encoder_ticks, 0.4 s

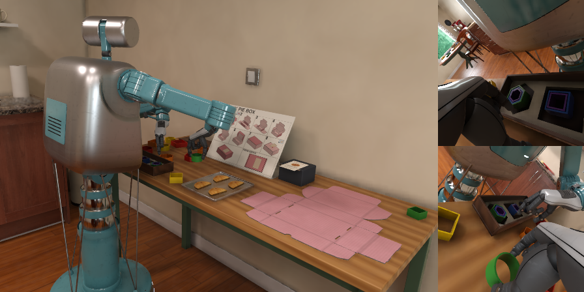R joints 71 58 -81 107 108 -65 -72, 389 -200 79, 1 0 -100, -34 94 0, 29, tips 15 16 124, 15 76 126, 7 44 63. L joints 52 18 -62 106 80 -87 -54, 322 -8 74, -1 1 -100, 60 80 0, 39, tips 15 -10 124, 15 -84 126, 6 -44 74. Torso joints 289. Base. Camera -640 -1313 562, 70 66 -28, 70 -72 4
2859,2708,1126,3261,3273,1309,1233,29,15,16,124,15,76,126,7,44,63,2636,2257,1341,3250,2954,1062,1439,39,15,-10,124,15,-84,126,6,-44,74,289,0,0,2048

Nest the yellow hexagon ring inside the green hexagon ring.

2855,2601,1101,3361,3145,1372,1456,14,16,31,122,16,62,124,7,44,63,2608,2358,1416,3265,2936,1120,1511,39,16,-9,124,15,-84,126,6,-44,74,288,0,0,2048
